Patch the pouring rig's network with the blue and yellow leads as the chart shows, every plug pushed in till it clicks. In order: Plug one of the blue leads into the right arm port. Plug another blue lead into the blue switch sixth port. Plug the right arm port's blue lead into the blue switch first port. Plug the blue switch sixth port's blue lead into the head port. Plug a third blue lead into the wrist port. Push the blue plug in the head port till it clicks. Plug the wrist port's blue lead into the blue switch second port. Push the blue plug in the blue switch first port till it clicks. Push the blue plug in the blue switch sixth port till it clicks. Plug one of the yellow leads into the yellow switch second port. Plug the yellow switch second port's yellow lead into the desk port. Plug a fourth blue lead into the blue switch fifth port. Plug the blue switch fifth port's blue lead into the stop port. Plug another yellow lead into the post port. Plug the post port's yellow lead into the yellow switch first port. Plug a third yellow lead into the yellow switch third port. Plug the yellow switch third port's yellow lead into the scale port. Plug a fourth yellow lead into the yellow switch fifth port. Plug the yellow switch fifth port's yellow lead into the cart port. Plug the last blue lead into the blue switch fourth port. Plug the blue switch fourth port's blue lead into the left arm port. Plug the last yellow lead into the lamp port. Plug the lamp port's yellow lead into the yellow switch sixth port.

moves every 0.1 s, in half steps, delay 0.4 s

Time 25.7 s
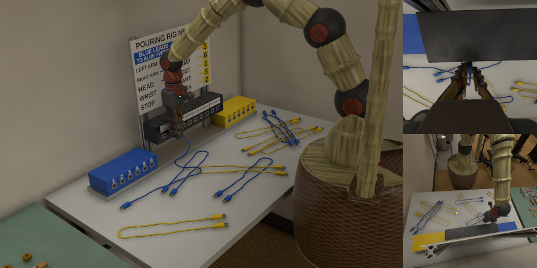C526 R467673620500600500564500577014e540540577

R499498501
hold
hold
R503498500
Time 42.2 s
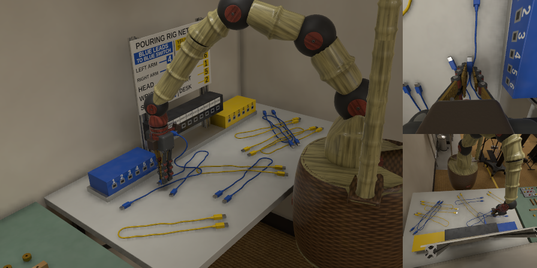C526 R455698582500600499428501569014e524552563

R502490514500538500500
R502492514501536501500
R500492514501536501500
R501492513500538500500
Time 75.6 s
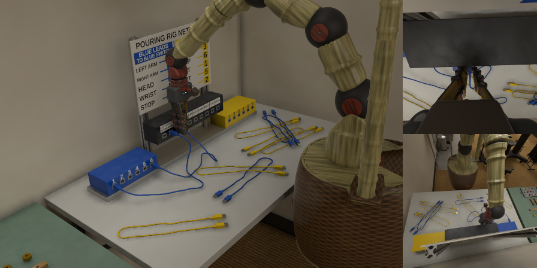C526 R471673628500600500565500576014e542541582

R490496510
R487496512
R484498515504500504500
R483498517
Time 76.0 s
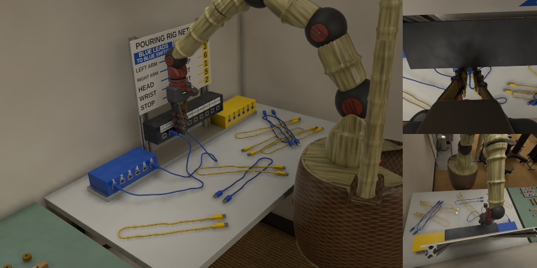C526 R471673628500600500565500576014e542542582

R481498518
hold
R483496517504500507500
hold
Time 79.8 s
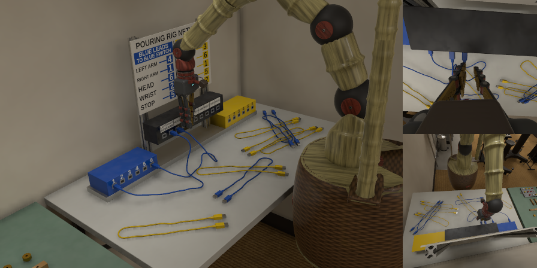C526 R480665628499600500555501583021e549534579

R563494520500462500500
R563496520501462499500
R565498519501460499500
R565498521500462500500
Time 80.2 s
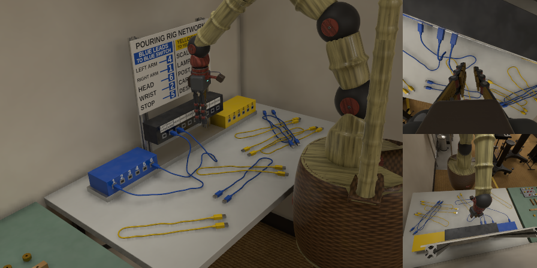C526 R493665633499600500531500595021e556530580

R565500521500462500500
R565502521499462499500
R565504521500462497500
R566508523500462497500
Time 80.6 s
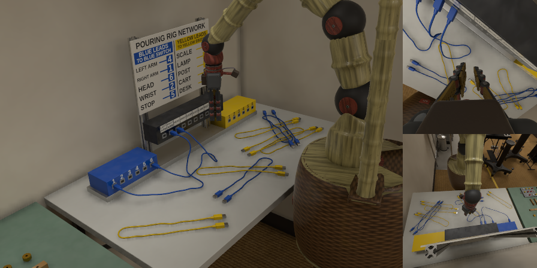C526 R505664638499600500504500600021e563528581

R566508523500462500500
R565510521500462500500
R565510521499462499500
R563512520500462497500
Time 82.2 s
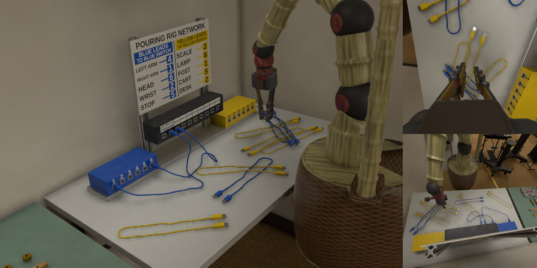C526 R556677656504600497413505550021e582529594

R552532503501462499500
R552538500501462499500
R552542500501462499500
R554546499500462497500
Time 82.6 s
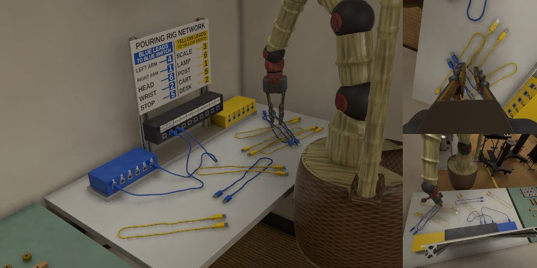C526 R568683658506600497403506524021e586531598

R551548498500464497500
R538540497501470499500
R527526496501478499500
R514510498
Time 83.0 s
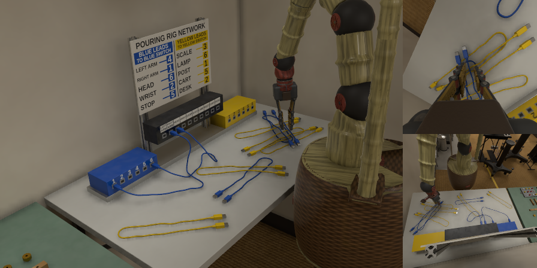C526 R579691659507600499400507497021e589535603

R506502497501496499500
hold
hold
hold
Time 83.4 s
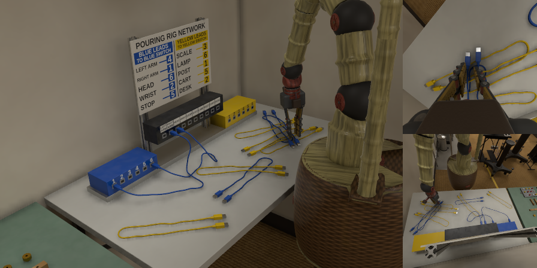C526 R586699659508600500403508478021e592539608

hold
R502496496
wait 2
R500496497
hold
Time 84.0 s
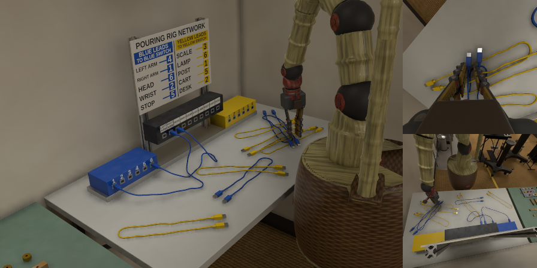C526 R586700659508600501403508477021e592540608

hold
R502498496500502500500
R506498494500504500500
R509502492501506501500
R509504492501506501500
R507508493
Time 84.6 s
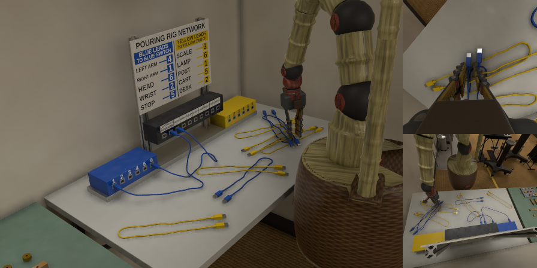C526 R586700659508600501403508478021e592540608

R503508497500502500500
R500512497
R500510497
R502508496
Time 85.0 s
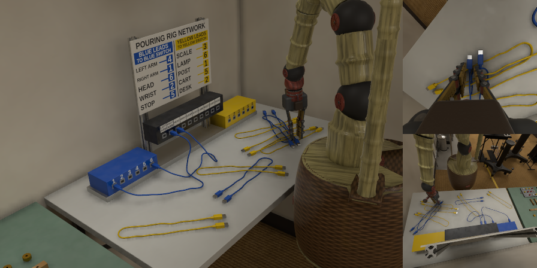C526 R588701658508600501402508481021e593540608

R501504499
hold
hold
hold
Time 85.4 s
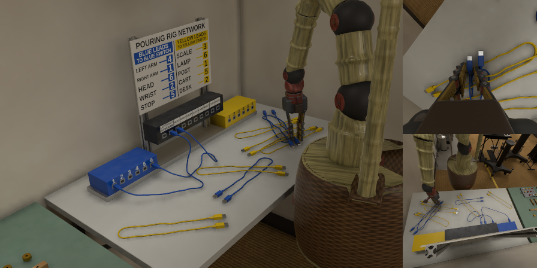C526 R588704658508600501402508482021e593542610

R502496496500500500487
hold
hold
hold
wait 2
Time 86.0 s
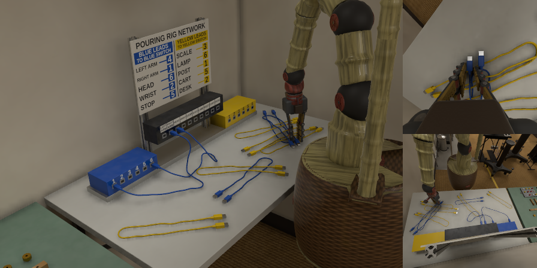C526 R588704658508600501402508482021e593543610

hold
hold
hold
hold
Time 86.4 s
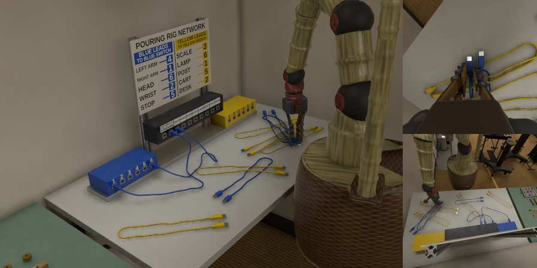C526 R588704658508600501402508482015e593542610

hold
hold
R500476500500504500500
R499456499500510500500
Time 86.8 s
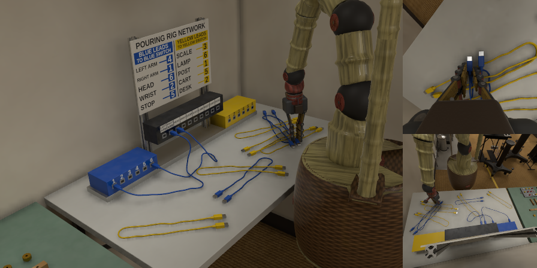C526 R588704658508600501402508482014e593542610

R493436501501520501500
R487432501499530501500
R477438502499536501500
R469450499499538501500
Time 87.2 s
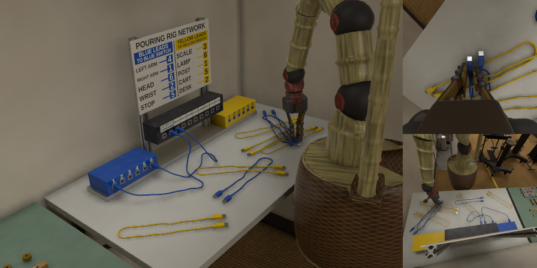C526 R588702658508600501402508484014e593542610

R462462495500536503500
R456464492498536504500
R456470489498538504500
R454472492498538504500
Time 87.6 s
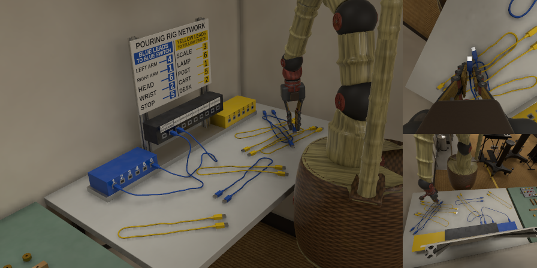C526 R584690658507600499400507505014e593534603

R451476492500538506500
R448476492500538506500
R449480487498538504500
R451482486498536504500
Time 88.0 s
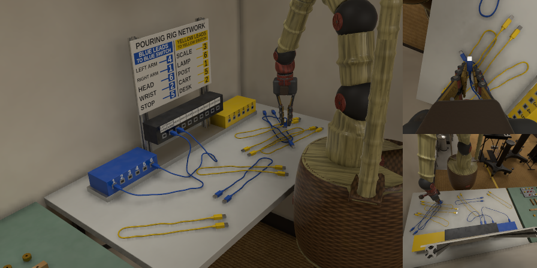C526 R575683657504600497405505531014e590531599

R451482483500536503500
R452482482500538503500
R452484479498538504500
R450486476498538504500
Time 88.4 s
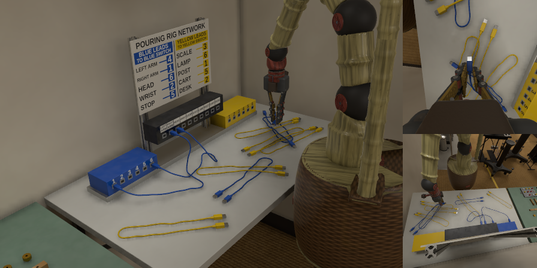C526 R565680655501600496416503555014e587530596

R450486473498536504500
R448486469498536504500
R450486468498536504500
R449486463498538504500
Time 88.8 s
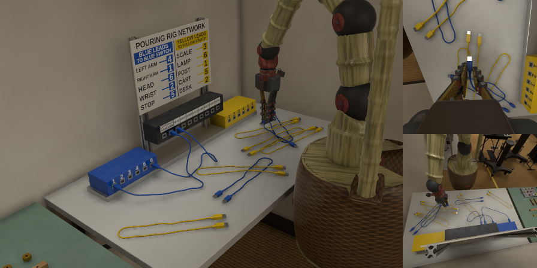C526 R554677652498600495434502575014e584528593

R447488462498538504500
R446488460500538506500
R444488462500536506500
R446488460498536504500
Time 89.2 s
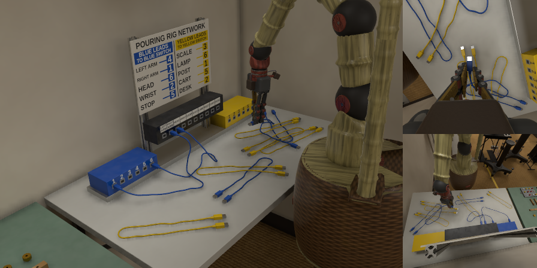C526 R544675646495600496455501590014e581527589

R444490462498538504500
R441490465501538504500
R440492466501536504500
R441492467500536506500
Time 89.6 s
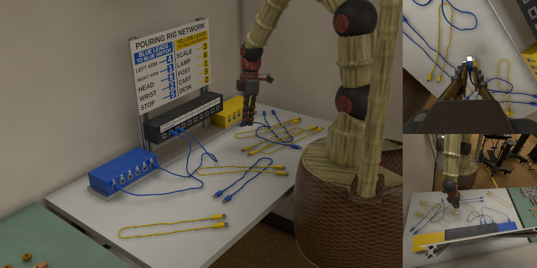C526 R532673638491600498481501598014e577525584

R441492470500538506500
R440492474500538506500
R440494480500538503500
R440498483500536503500
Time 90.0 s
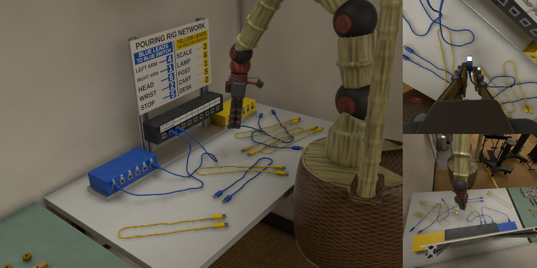C526 R520672632489599501507500600014e573524579

R440500486501536504500
R439500489501538504500
R438498493501538504500
R432498501501536504500
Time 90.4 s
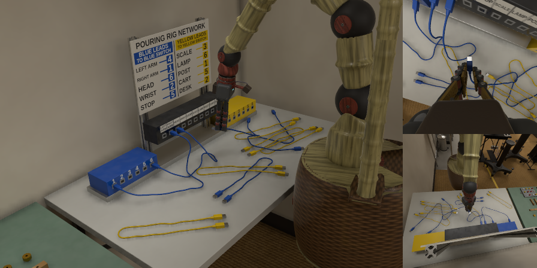C526 R508671627487599504534500594014e568524576

R426500515501526501500
R424498531501516501500
R440498535
R461496532
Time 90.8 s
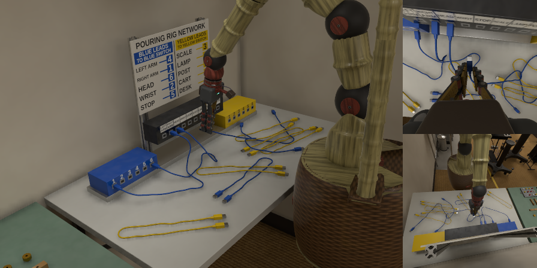C526 R495672625487599509557500582014e561526575

R485496517
hold
hold
R501496499
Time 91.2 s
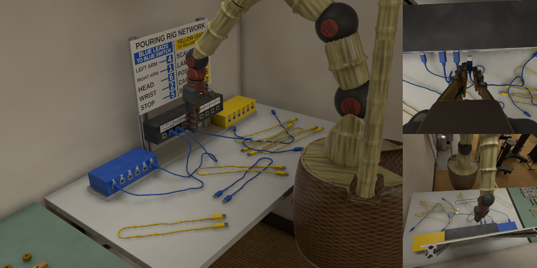C526 R481673631488599511565500576014e552532578

hold
hold
hold
R501496501
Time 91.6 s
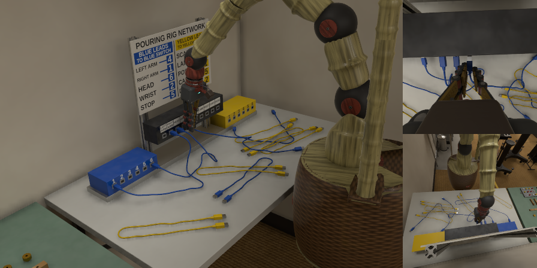C526 R480672632487599511565500576014e552533579

hold
hold
R501498499
hold
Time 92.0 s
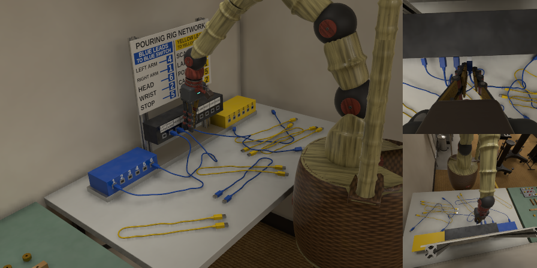C526 R479672633487599511565500576014e551533579

hold
hold
hold
R503496500
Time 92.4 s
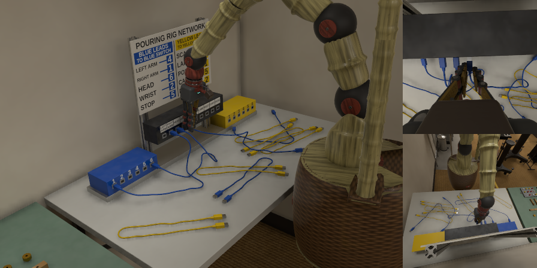C526 R479672633487599511565500576014e551533579

hold
R501498501
R500498503
R498498504
R496498507
R493498507
R491498508
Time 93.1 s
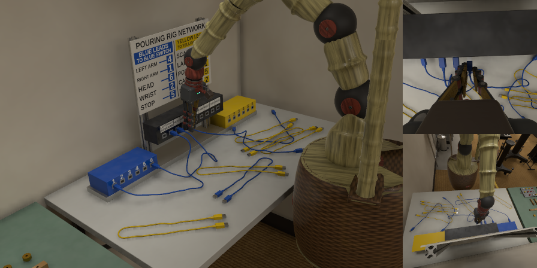C526 R479672633487599511565500576014e551533579

R490498510
R494498508
hold
hold
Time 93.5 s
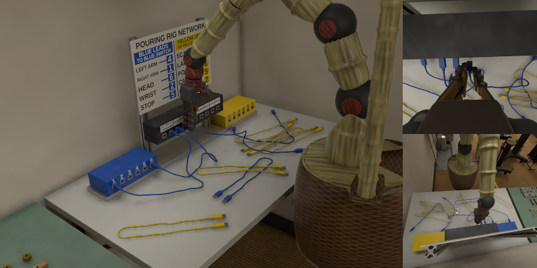C526 R479672633488599510565500576014e551534580

R500496503
R504496502
R503496503
R501494504
R497494506
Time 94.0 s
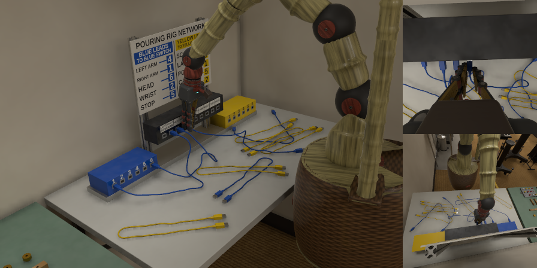C526 R478673634488599510565500576014e550535580

R496496507501502501500
hold
hold
R494496508
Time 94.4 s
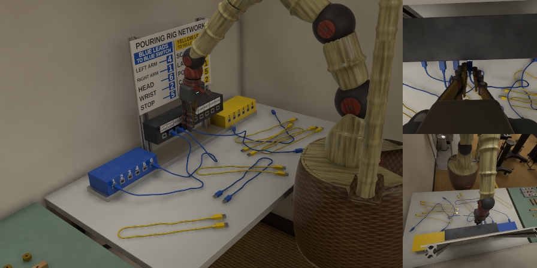C526 R478673634487599510564500576014e550534580

R493496510
R490496512503500503500
R487496515
R485496517504500504500
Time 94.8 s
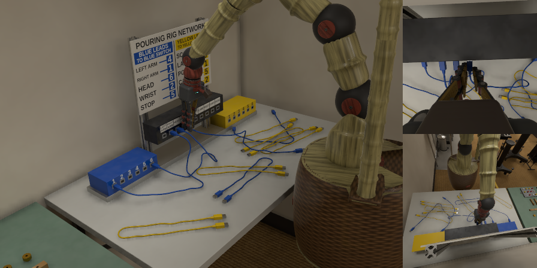C526 R478673634488599510565500576014e550535580

R483496517
R484496515
R483496517
R483496517504500507500
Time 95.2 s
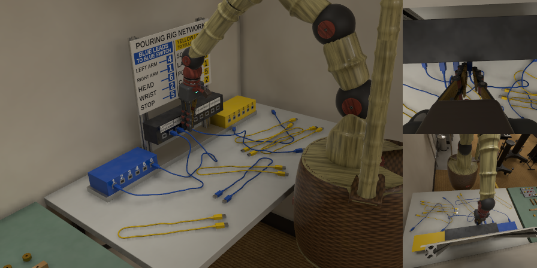C526 R477672635488599510565500576014e549535581

hold
hold
R488496514
R491496511
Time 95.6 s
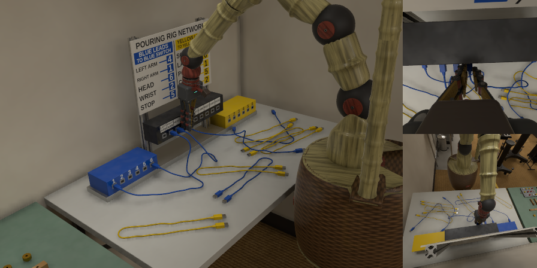C526 R477672635489599510565500576014e548536582

R496496507504502504500
R500496503
R504496499503500503500
R507494496501500501500
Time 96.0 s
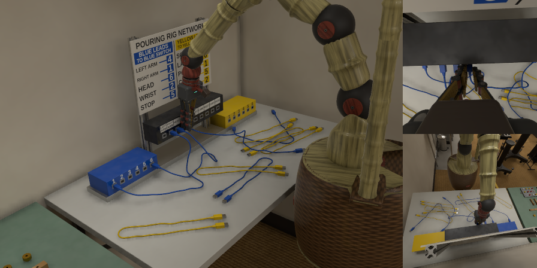C526 R477672635488599510565500576014e548536582

R509494495
R510494493
R512494492
Re491500508
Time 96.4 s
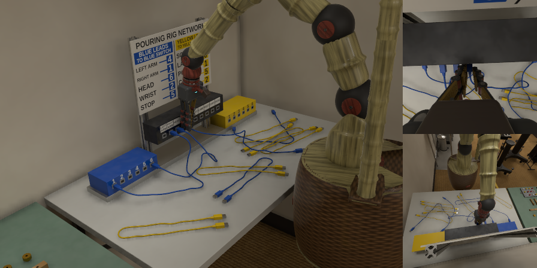C526 R477673635487599511565500576014e549535581

hold
R509496495499500499500
hold
hold
